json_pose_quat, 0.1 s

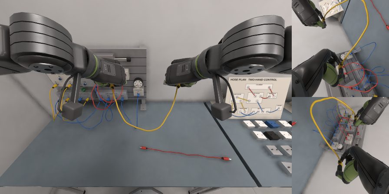R 420 -125 1238, 63 -33 -70, 34 93 -13, 3, tips 18 34 106, 19 58 108, 6 45 63, -10 43 56, -22 42 52. L 418 127 1239, 61 38 -70, -37 91 17, 3, tips 18 -34 106, 19 -58 108, 7 -45 63, -10 -43 56, -22 -42 51. Base. Head 0 40. Camera 108 -2 1441, 76 0 -65, 0 -100 0
{"right": {"position": [0.420, -0.125, 1.238], "rotation": [0.364, 0.133, 0.913, -0.127], "gripper": 0.003, "thumb": [0.018, 0.034, 0.106], "index": [0.019, 0.058, 0.108], "middle": [0.006, 0.045, 0.063], "ring": [-0.010, 0.043, 0.056], "little": [-0.022, 0.042, 0.052]}, "left": {"position": [0.418, 0.127, 1.239], "rotation": [0.359, -0.144, 0.910, 0.151], "gripper": 0.003, "thumb": [0.018, -0.034, 0.106], "index": [0.019, -0.058, 0.108], "middle": [0.007, -0.045, 0.063], "ring": [-0.010, -0.043, 0.056], "little": [-0.022, -0.042, 0.051]}, "base": [0.000, 0.000, 0.000], "head": [-0.001, 0.700]}

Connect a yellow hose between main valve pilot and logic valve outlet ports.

{"right": {"position": [0.419, -0.125, 1.239], "rotation": [0.364, 0.134, 0.913, -0.127], "gripper": 0.000, "thumb": [0.018, 0.037, 0.104], "index": [0.019, 0.054, 0.106]}, "left": {"position": [0.417, 0.127, 1.239], "rotation": [0.360, -0.144, 0.909, 0.152], "gripper": 0.000, "thumb": [0.018, -0.035, 0.104], "index": [0.019, -0.053, 0.105]}, "base": [0.000, 0.056, 0.000]}
